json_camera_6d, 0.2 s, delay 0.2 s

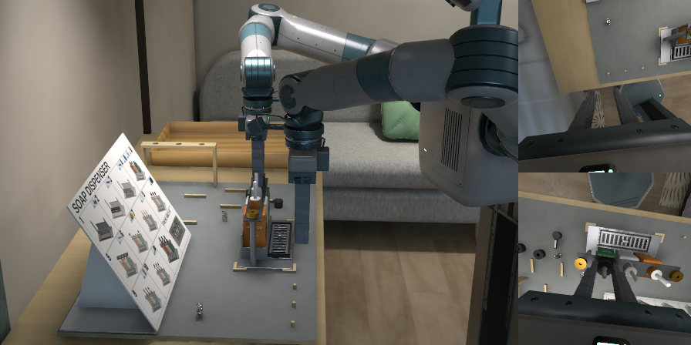R -2 14 1779, 1 93 37, -8 37 -93, 32. L 78 106 1353, 1 93 37, 8 -37 93, 40. Base. Camera 1661, -1 -93 -37
{"right": {"position": [-0.002, 0.014, 1.779], "rotation": [0.997, 0.023, -0.072, -0.075, 0.367, -0.927], "gripper": 0.032}, "left": {"position": [0.078, 0.106, 1.353], "rotation": [-0.997, -0.023, 0.077, 0.080, -0.367, 0.927], "gripper": 0.040}, "base": [0.000, 0.000, 0.000]}

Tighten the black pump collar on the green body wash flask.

{"right": {"position": [-0.001, 0.015, 1.779], "rotation": [0.925, 0.134, -0.355, -0.380, 0.343, -0.859], "gripper": 0.022}, "left": {"position": [0.078, 0.106, 1.353], "rotation": [-0.997, -0.024, 0.077, 0.080, -0.367, 0.927], "gripper": 0.040}, "base": [0.000, 0.000, 0.000]}
